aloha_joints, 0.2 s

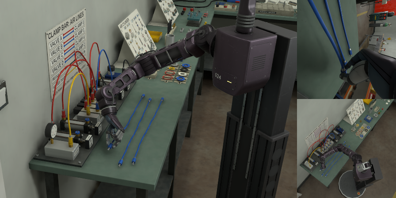R joints 38 50 -51 81 -78 62 38, 500 -198 51, 61 30 -74, -65 73 -24, 1, tips 14 31 104, 13 51 105, 5 37 53, -8 33 49, -17 32 46. Torso joints 771. Base. Camera 1131 990 924, -50 -74 -45, -84 55 3
[0.657, 0.876, -0.893, 1.416, -1.362, 1.089, 0.665, 0.01, 0.014, 0.031, 0.104, 0.013, 0.051, 0.105, 0.005, 0.037, 0.053, -0.008, 0.033, 0.049, -0.017, 0.032, 0.046, 0.771, 0.000, 0.000, 0.000]

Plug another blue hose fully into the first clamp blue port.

[0.746, 0.932, -0.989, 1.616, -1.606, 1.119, 0.824, 0.00, 0.014, 0.047, 0.097, 0.016, 0.034, 0.099, 0.005, 0.037, 0.054, -0.008, 0.033, 0.049, -0.016, 0.032, 0.046, 0.771, 0.000, 0.000, 0.000]
